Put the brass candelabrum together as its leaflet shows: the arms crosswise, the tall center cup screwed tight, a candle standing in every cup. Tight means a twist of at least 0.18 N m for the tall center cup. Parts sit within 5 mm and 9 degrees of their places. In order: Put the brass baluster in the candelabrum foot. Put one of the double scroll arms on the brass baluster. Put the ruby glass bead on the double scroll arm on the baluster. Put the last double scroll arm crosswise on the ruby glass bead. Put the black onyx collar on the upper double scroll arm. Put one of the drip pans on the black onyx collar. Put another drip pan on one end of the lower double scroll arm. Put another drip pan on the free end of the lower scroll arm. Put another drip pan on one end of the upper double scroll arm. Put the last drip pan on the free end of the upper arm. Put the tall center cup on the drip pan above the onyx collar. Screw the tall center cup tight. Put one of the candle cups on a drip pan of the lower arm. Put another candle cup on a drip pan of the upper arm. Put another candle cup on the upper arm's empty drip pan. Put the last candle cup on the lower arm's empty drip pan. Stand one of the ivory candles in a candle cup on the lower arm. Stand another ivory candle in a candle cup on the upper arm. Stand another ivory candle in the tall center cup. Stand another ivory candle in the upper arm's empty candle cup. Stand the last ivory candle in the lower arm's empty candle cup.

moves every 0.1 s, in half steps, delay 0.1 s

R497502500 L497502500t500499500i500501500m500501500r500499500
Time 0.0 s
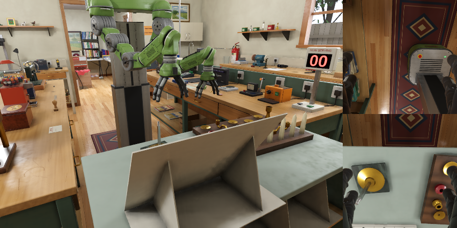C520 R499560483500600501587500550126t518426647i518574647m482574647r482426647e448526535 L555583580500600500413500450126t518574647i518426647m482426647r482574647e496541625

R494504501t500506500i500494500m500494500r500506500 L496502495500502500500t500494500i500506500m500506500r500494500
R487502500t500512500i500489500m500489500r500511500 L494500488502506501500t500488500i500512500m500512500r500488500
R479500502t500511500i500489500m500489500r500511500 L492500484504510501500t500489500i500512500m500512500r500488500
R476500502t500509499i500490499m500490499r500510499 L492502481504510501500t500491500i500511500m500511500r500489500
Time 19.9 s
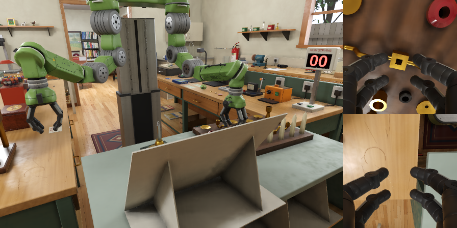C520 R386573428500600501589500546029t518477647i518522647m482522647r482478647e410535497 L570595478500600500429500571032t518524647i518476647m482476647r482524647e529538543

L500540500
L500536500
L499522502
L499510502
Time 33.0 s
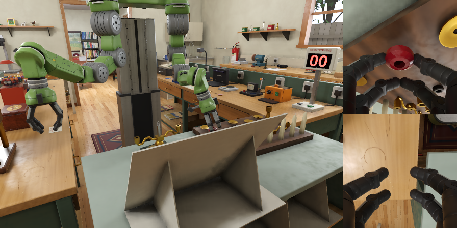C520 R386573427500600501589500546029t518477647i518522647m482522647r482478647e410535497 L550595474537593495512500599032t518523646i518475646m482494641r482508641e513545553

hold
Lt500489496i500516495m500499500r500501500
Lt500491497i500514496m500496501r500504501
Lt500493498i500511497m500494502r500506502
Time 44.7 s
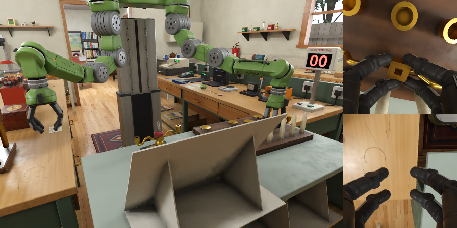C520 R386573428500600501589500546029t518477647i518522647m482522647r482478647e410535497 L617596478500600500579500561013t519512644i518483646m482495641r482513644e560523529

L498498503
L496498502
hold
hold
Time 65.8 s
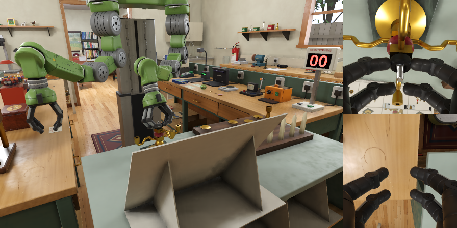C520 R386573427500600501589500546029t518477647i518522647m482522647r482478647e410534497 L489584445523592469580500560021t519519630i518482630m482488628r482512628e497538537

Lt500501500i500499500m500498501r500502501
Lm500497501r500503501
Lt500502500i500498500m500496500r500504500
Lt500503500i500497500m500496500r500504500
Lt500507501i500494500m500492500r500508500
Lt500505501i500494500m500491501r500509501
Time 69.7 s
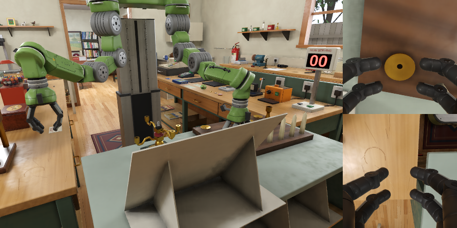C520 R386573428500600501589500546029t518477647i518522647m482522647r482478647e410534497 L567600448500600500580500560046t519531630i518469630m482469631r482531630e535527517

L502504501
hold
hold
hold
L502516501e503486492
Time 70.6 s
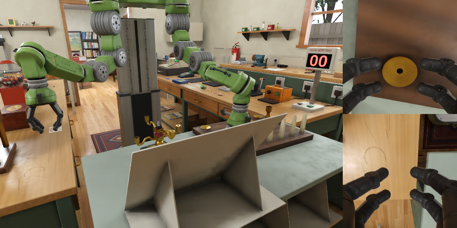C520 R386573428500600501589500546029t518477647i518522647m482522647r482478647e410534497 L567605447500600500580500560046t519531630i518469630m482469631r482531630e536526515

hold
hold
Lt500499500i500502500m500502500r500498500
Lt500493500i500508500m500508500r500492500
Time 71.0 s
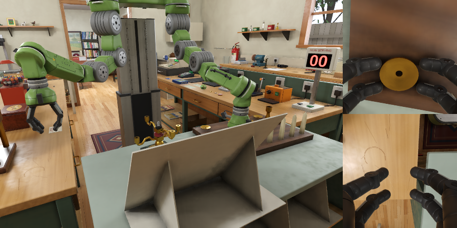C520 R386573428500600501589500546029t518477647i518522647m482522647r482478647e410534497 L568607447500600500580500560046t519531630i518470630m482469630r482531630e536526515

Lt500490500i500511500m500511500r500489500
Lt500495500i500505500m500505500r500494500
L501500503t500502500i500501500m500499500r500500501
L501492503t500500499i500505498m500504498r500496498
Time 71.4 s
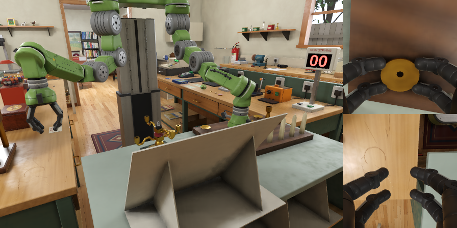C520 R386573427500600501589500546029t518477647i518522647m482522647r482478647e410534497 L568607447500600500580500560034t519525631i518475631m482476631r482525631e536526515

L502482501t500495497i500510495m500510495r500490495
L502472501t500492496i500513494m500513494r500487493
L501470503i500512495m500510496r500488495
L501480503t499494498
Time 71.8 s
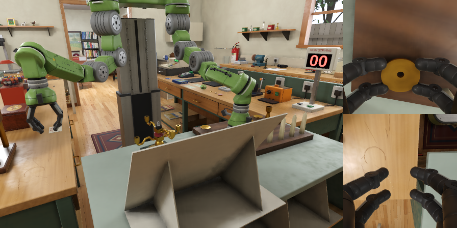C520 R386573427500600501589500546029t518477647i518522647m482522647r482478647e410534497 L568604447500600500580500560033t519525630i518476629m482478629r482524629e536526515

hold
hold
Lm500509497
L496500502
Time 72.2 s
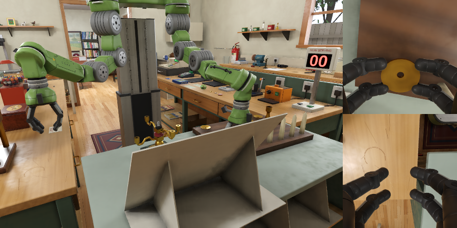C520 R386573428500600501589500546029t518477647i518522647m482522647r482478647e410534497 L568601447500600500580500560033t518525630i518476629m482478629r482524629e536525516

L479486502
L456470501
L428456502
L410450504
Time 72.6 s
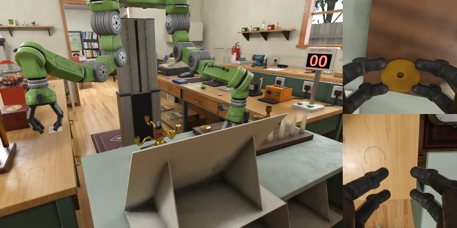C520 R386573427500600501589500546029t518477647i518522647m482522647r482478647e410534497 L563598447500600500580500560033t518525630i518476629m482478629r482524629e533525517

L401448500
L399450496
L397454495
L396456496
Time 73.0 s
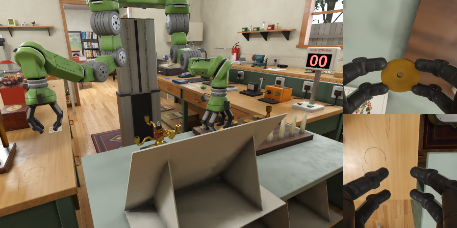C520 R386573428500600501589500546029t518477647i518522647m482522647r482478647e410534497 L543587446501600499580500560033t518525630i518476629m482478629r482524629e523524521

L395460498
L392466498
L390472502
L388476501502500501500
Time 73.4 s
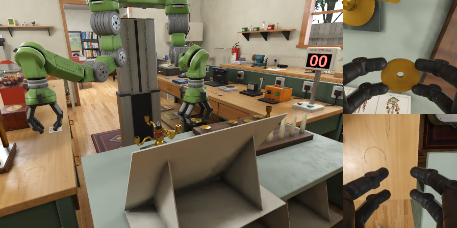C520 R386573427500600501589500546029t518477647i518522647m482522647r482478647e410534497 L521578445501600499580500560033t518525630i518476629m482478629r482524629e513521522

L388482501
L393486500502500501500
L416490503
L443494502
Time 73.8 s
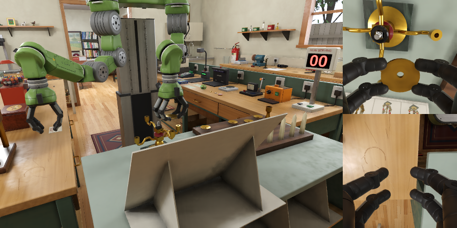C520 R386573428500600501589500546029t518477647i518522647m482522647r482478647e410534497 L497574445501600500580499560033t518525630i518476629m482478629r482524629e504517521

L472498502
hold
hold
hold
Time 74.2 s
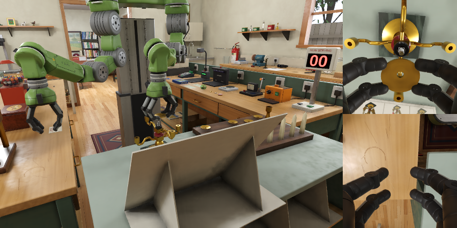C520 R386573427500600501589500546029t518477647i518522647m482522647r482478647e410534497 L489573444501600500580499560033t518525630i518476629m482478629r482524629e500515520

hold
hold
L499500504
hold
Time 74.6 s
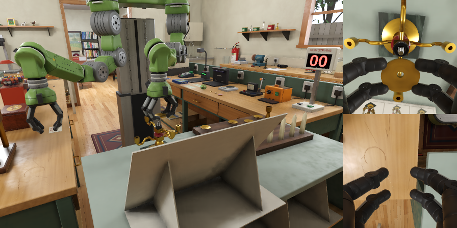C520 R386573427500600501589500546029t518477647i518522647m482522647r482478647e410534497 L489573444500600500580499560033t518525630i518476629m482478629r482524629e500515520

L502500504
hold
hold
hold
L494508513t500494497i499511496m499509498r499489496
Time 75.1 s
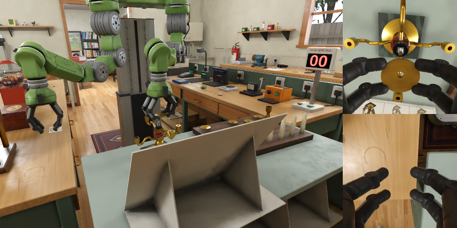C520 R386573427500600501589500546029t518477647i518522647m482522647r482478647e410534497 L489572445500600500580499560033t518525630i518476629m482478629r482524629e501515521

L488514521
L487516523
L488514518
L494518513i499511496m499509496r499489496
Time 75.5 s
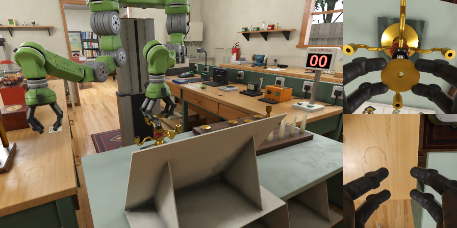C520 R386573427500600501589500546029t518477647i518522647m482522647r482478647e410534497 L487575448500600500580499560033t518525629i518476630m482477630r482524629e500517523

L500524507e499512497
L503524502e501512496
Re499494497 L502520501e501508496
L501510503500500500500e499500497
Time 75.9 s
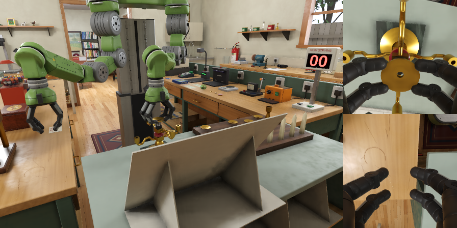C520 R386573428500600501589500546029t518477647i518522647m482522647r482478647e410534497 L486579449500600501580499560033t518525629i518476630m482478630r482524629e500520524

Le499496497
Li499511496m499509496r499489496
L501502503i499511496m499509496r499489496
L502504501i499511496m499509496r499489496
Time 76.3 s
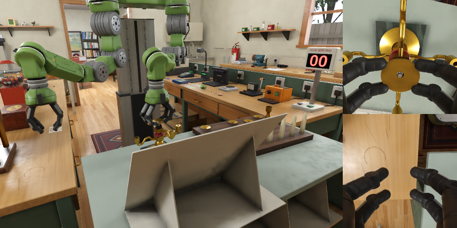C520 R386573427500600501589500546029t518477647i518522647m482522647r482478647e410534497 L486580449500600501580499560033t518525629i518476630m482478630r482524629e500520524

L502514501i499511496m499509496r499489496
L502522501t500495498i499509497m499507497r499492497
L501516503t500498499i500503499m500503499r500497499
Lt500501500i500499500m500499500r500501500
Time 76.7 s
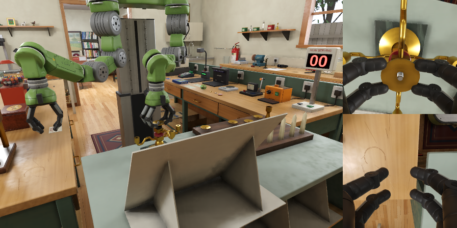C520 R386573427500600501589500546029t518477647i518522647m482522647r482478647e410534497 L486583449500600501580499560033t518525629i518476630m482477630r482524629e500521524

Lt500501500i500499500r500501500
Lt500502500i500499500m500498500r500501500
Lt500502500i500498500m500498500r500502500
Lt500506500i500494500m500493500r500505500
